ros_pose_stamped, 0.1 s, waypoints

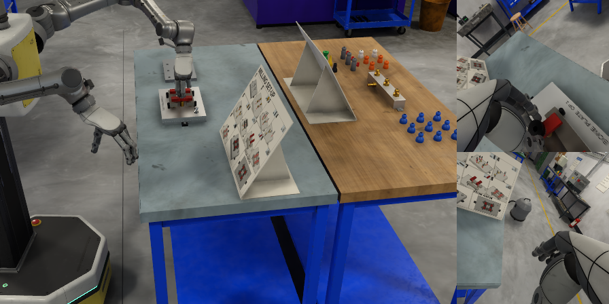R 502 -448 213, 0 0 -100, 94 -34 0, 104, tips 9 -10 133, 25 112 135, 6 113 135, -11 113 131. L 628 181 95, -1 19 -98, -8 98 19, 21, tips 15 -31 134, 26 -68 136, 7 -69 135, -11 -46 60. Base. Camera 843 -1717 1035, -1 84 -54, 100 2 0
right_pose: {position: {x: 0.5021, y: -0.4481, z: 0.2126}, orientation: {x: -0.819, y: -0.574, z: -0.001, w: 0.002}}
right_gripper: {position: 0.1037}
right_thumb: {thumb_x: 0.0088, thumb_y: -0.0099, thumb_z: 0.1331}
right_index: {index_x: 0.0249, index_y: 0.1123, index_z: 0.1349}
right_middle: {middle_x: 0.0065, middle_y: 0.1127, middle_z: 0.1353}
right_ring: {ring_x: -0.0114, ring_y: 0.1131, ring_z: 0.1313}
left_pose: {position: {x: 0.6277, y: 0.1813, z: 0.0947}, orientation: {x: -0.040, y: 0.995, z: 0.095, w: 0.001}}
left_gripper: {position: 0.0206}
left_thumb: {thumb_x: 0.0154, thumb_y: -0.0314, thumb_z: 0.1338}
left_index: {index_x: 0.0265, index_y: -0.0677, index_z: 0.1355}
left_middle: {middle_x: 0.0070, middle_y: -0.0688, middle_z: 0.1350}
left_ring: {ring_x: -0.0107, ring_y: -0.0464, ring_z: 0.0599}
base: {forward: 0.0000, left: 0.0000, turn_left: 0.000}

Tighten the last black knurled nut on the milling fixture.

right_pose: {position: {x: 0.5026, y: -0.4487, z: 0.2121}, orientation: {x: -0.819, y: -0.574, z: -0.001, w: 0.002}}
left_pose: {position: {x: 0.6281, y: 0.1802, z: 0.0941}, orientation: {x: 0.207, y: 0.974, z: 0.094, w: 0.020}}
left_gripper: {position: 0.0062}
left_thumb: {thumb_x: 0.0164, thumb_y: -0.0548, thumb_z: 0.1258}
left_index: {index_x: 0.0238, index_y: -0.0549, index_z: 0.1313}
left_middle: {middle_x: 0.0065, middle_y: -0.0568, middle_z: 0.1303}
left_ring: {ring_x: -0.0107, ring_y: -0.0462, ring_z: 0.0601}
base: {forward: 0.0000, left: 0.0001, turn_left: 0.001}
